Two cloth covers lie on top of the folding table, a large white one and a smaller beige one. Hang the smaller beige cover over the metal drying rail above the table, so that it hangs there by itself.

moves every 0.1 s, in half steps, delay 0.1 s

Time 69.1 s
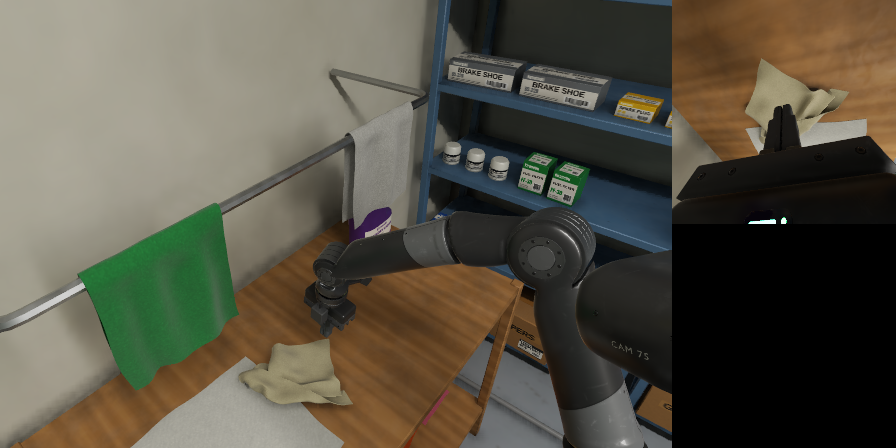C536 R491702425487599511575517436000e576600372

R534404466513500516500
R529402471511500515500
R526398474512500514500
R520396478514500514500
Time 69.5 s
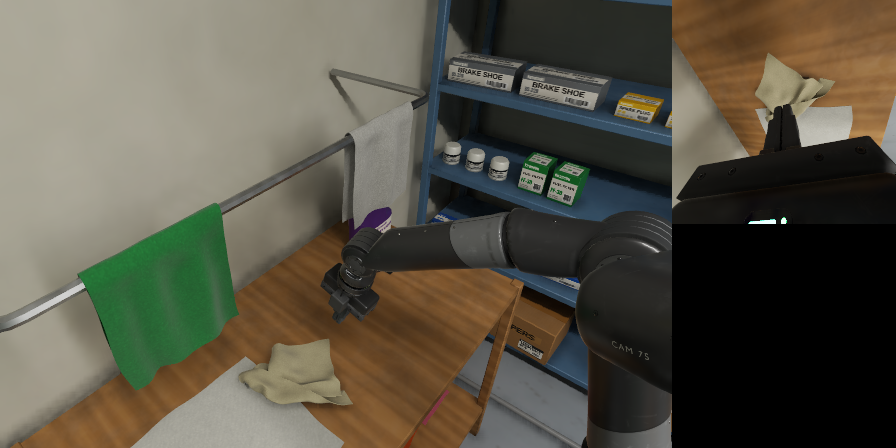C536 R499682417475595521572532438000e588589350

R515392485514500514500
R511392489513500516500
R508390492513500516500
R507390494512500514500
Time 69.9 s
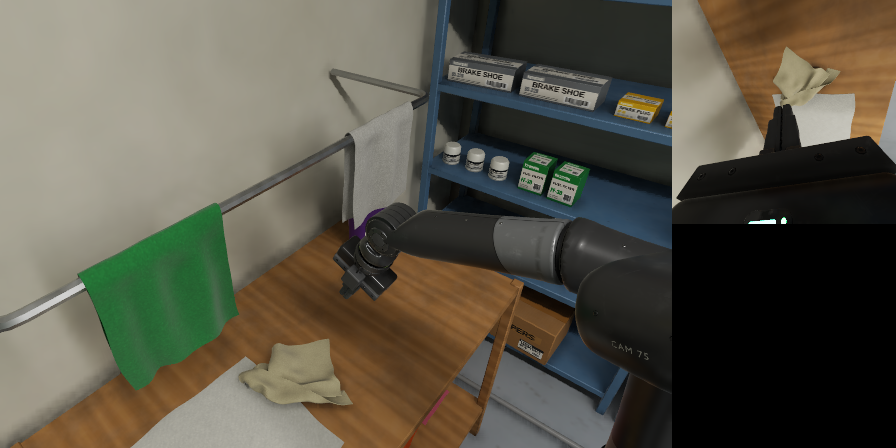C536 R502658413465589530567546442000e593584327

R506390496512500514500
R506388496513500516500
R506388496513500516500
R506390496514500514500
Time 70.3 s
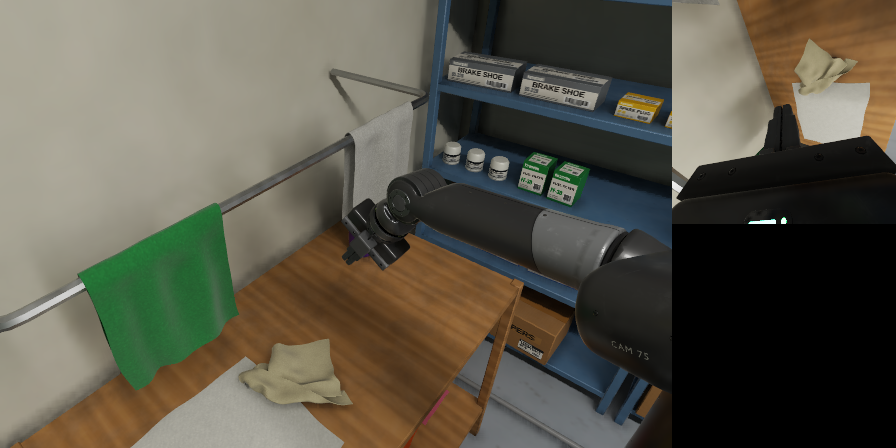C536 R504634412455581538561559447000e595585313

R506390496514500514500
R507388494513500516500
R507388494513500516500
R507390494514500514500
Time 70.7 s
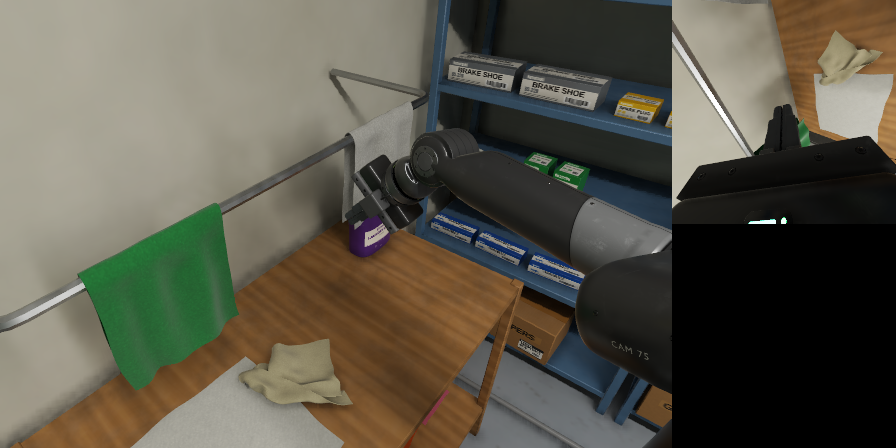C536 R505610411447571546554570453000e597585305

R506398496512500514500
R504410495510500513500e498502490
R505428498509500510500
R503454499506500507500
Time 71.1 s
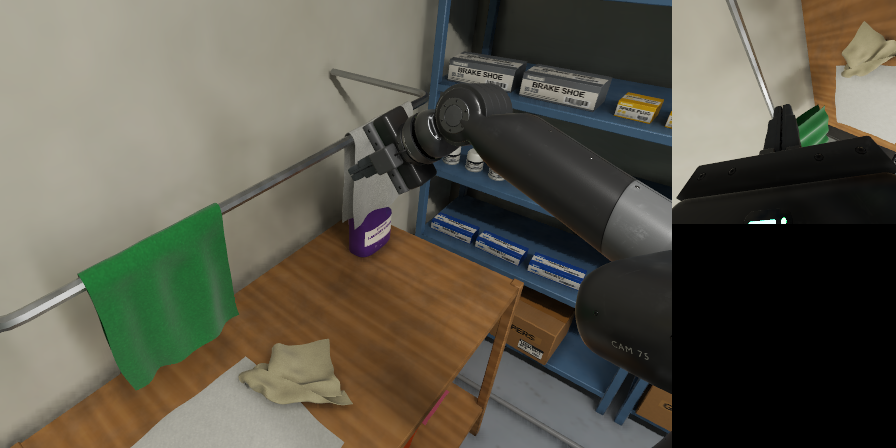C536 R507590410440562551547579460000e597586303

R500480500
hold
hold
R499530502497500497540
